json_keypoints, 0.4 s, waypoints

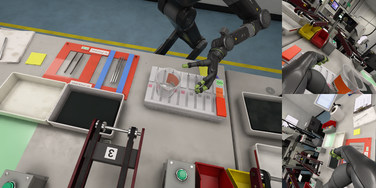R 387 97 491, 33 92 -19, 83 -38 -40, 96, tips 15 -12 123, 21 106 124, 4 106 125, -13 107 122, -28 104 102. L 325 480 124, 92 -28 -26, -30 -96 0, 96, tips 15 12 123, 21 -103 125, 4 -106 126, -12 -107 122, -27 -102 103. Camera 757 706 641, -35 -43 -83, -82 56 5
{"right": {"points": [347.5, -13.7, 513.0, 339.2, 119.3, 514.1, 435.7, 75.1, 467.3], "thumb": [15.0, -12.1, 123.0], "index": [21.1, 105.7, 124.2], "middle": [4.0, 106.3, 125.3], "ring": [-12.5, 106.7, 121.6], "little": [-28.1, 104.4, 102.2]}, "left": {"points": [213.7, 513.8, 154.5, 307.5, 424.2, 123.6, 341.7, 535.0, 123.9], "thumb": [15.1, 11.9, 123.1], "index": [21.0, -102.8, 125.2], "middle": [3.9, -105.9, 125.6], "ring": [-12.2, -106.6, 121.9], "little": [-27.2, -102.3, 103.3]}}

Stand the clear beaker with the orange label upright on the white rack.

{"right": {"points": [347.7, -13.1, 512.9, 339.5, 120.0, 513.9, 436.0, 75.7, 467.1], "thumb": [14.9, -12.0, 123.1], "index": [21.1, 105.6, 124.3], "ring": [-12.6, 106.7, 121.6]}, "left": {"points": [202.5, 515.4, 153.0, 298.9, 427.5, 125.9, 330.9, 539.0, 126.0], "thumb": [15.1, 12.2, 123.3], "index": [21.0, -105.2, 124.6], "middle": [3.9, -106.1, 125.5], "ring": [-12.1, -106.8, 121.8], "little": [-27.8, -104.8, 101.8]}}
